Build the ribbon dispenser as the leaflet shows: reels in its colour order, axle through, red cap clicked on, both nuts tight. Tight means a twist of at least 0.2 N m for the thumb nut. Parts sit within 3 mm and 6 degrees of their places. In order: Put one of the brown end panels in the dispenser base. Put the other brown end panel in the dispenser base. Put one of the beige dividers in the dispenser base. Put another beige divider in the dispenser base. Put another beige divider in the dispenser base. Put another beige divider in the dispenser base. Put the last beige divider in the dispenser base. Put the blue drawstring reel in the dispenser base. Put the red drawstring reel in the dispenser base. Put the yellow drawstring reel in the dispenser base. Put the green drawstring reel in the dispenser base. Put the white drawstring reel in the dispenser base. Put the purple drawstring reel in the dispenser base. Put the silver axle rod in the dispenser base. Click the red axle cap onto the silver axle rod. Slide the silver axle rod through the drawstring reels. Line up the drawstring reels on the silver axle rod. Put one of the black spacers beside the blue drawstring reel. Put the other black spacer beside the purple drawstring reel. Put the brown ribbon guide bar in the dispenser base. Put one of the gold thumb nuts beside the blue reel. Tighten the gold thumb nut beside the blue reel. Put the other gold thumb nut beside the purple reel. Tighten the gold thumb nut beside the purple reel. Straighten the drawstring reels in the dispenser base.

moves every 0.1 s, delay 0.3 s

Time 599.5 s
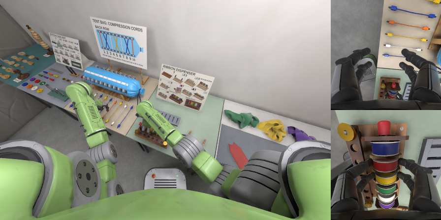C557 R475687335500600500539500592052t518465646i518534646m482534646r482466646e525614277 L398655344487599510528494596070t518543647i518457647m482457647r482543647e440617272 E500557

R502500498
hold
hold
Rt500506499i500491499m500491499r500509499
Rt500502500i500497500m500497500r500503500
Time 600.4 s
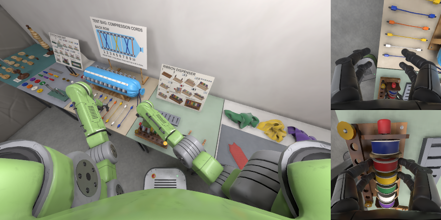C557 R475687334500600500539500592054t518465647i518535647m482535647r482466647e526614276 L398655344487599510528494596070t518543647i518457647m482457647r482543647e440617272 E500557

Rt500494500i500506500m500505500r500494500
Ri500507500m500506500r500494500
Ri500505500m500504500
Ri500502500
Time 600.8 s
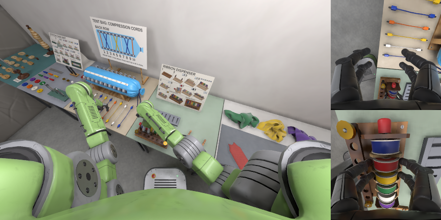C557 R475687334500600500539500592061t518461646i518538647m482538647r482462647e525614276 L398655344487599510528494596070t518543647i518457647m482457647r482543647e440617272 E500557

Rm500501500
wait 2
R501493499
R502486499
R502481499
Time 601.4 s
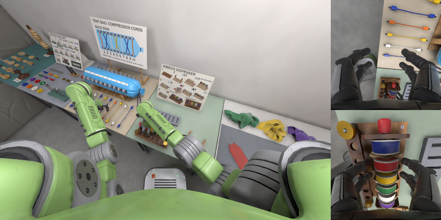C557 R475687334500600500539500592069t518458646i518543647m482542647r482458646e525614276 L398655344487599510528494596070t518543647i518457647m482457647r482543647e440617272 E500557

R502479499t500499500r500499500
R505479497500498500500
R511481494500496501500t500498500i500502500m500502500r500498500
R520482489501493503500r500498500
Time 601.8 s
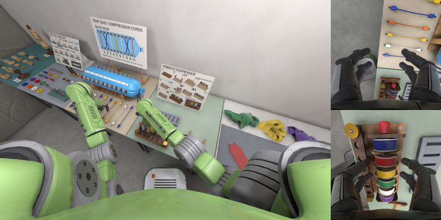C557 R476680334499600500539500592069t518458646i518543647m482542647r482458646e526611276 L398655344487599510528494596070t518543647i518457647m482457647r482543647e440617272 E500557

R530483486501490504500t500498500i500503500m500503500r500497500
R535487484501488504500t500498500e527507476
R535490484500487504500t500497500i500502500m500503500r500497500
R533494484499487505500t500498500m500502500
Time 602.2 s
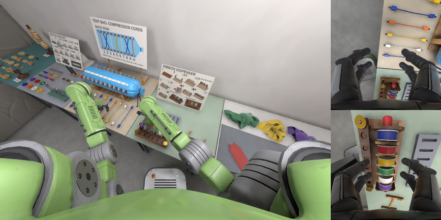C557 R484672330495600501530500595072t518456646i518544647m482544647r482456646e534611268 L398655344488599510528494596070t518543647i518457647m482457647r482543647e440617272 E500557

R532495484499487505500t500498500i500502500m500502500r500498500
R532497484499486505500
R532498483499486505500t500498500i500502500m500502500r500498500
R532498482499486505500
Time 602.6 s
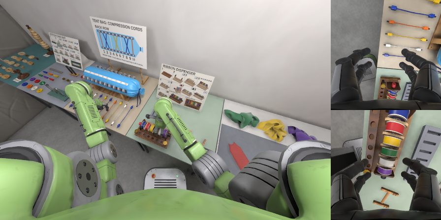C557 R497668324487599500511501599077t518453646i518546647m482546647r482454647e544612258 L397654344488599510528494596070t518543647i518457647m482457647r482543647e439617273 E500557

R533498482499486505500t500498500i500502500m500502500r500498500
R532498483499486505500
R532498484499486505500i500502500m500502500r500498500
R532498485499487505500t500499500
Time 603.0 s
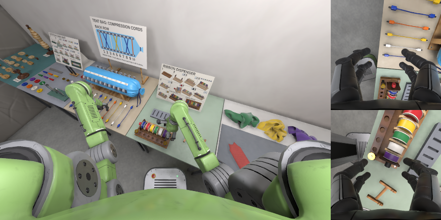C557 R510667317480598496490502599080t518451646i518548647m482548647r482452647e551613247 L397654344488599510528494596070t518543647i518457647m482457647r482543647e439617273 E500557

R531498485499487505500t500499500i500502500
R525498487499489504500m500501500r500499500
R518499490499492503500
R510500495
